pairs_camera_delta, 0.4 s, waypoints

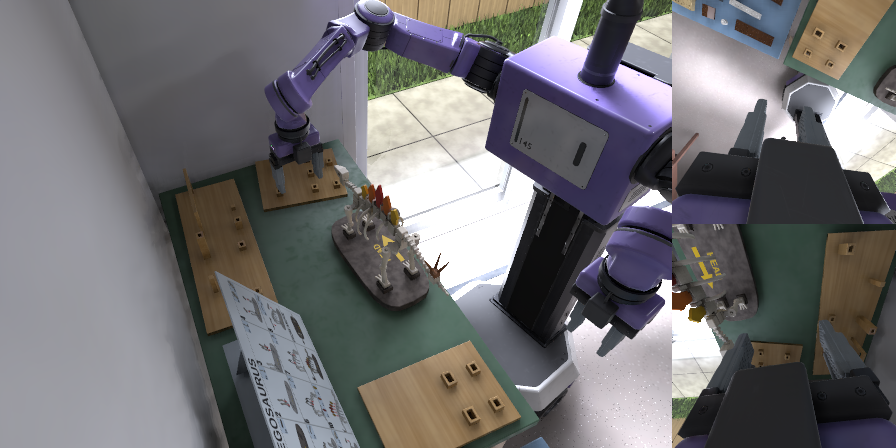R -80 -100 1100, 4 67 74, -88 38 -30, 80. L 378 162 742, 4 68 74, -59 -58 56, 40. Base. Camera 1822, -4 -67 -74

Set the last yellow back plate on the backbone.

done
